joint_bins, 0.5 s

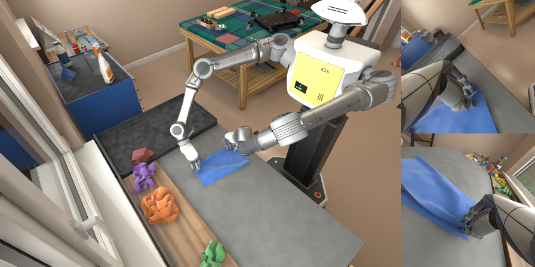R joints 71 47 -122 63 2 40 60, 655 -230 19, 1 5 -100, 8 100 5, 6, tips 17 41 135, 26 60 136, 7 67 135, -11 52 132. L joints 89 5 -128 84 -25 -3 118, 408 -204 17, 0 1 -100, 8 100 2, 12, tips 15 -26 135, 25 -55 135, 7 -54 136, -12 -59 131. Torso joints 787. Base. Camera 1027 448 1061, -37 -59 -72, -81 59 -7

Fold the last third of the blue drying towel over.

127 129 128 126 128 130 127 0 128 135 126 128 124 127 128 125 127 128 132 128 128 126 128 126 129 129 128 0 129 120 127 127 132 127 128 131 127 128 132 128 128 128 128 128
